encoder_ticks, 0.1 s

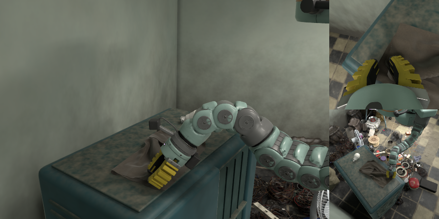R joints 47 14 12 22 40 -32 162, 595 -385 27, 58 -25 -77, -39 -92 0, 26. Torso joints 605. Camera 867 180 427, -44 -83 -34, -88 47 0
2588,2210,2187,2304,2499,1686,3893,26,605

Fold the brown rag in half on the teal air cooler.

2588,2210,2187,2305,2498,1685,3895,24,605
